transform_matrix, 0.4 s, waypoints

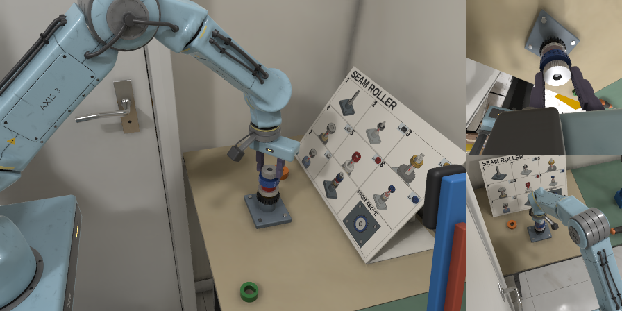R 615 136 134, 0 0 -100, 70 -71 0, 37. Base. Camera 384 -504 668, 20 78 -60, 97 -24 0
matrix: 0.710 0.704 0.002 0.615 0.704 -0.710 0.001 0.136 0.002 0.001 -1.000 0.134; gripper: 0.037
base: 0.000 0.000 0.000

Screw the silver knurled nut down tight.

matrix: 0.893 0.451 0.002 0.619 0.451 -0.893 0.000 0.139 0.002 0.001 -1.000 0.134; gripper: 0.000
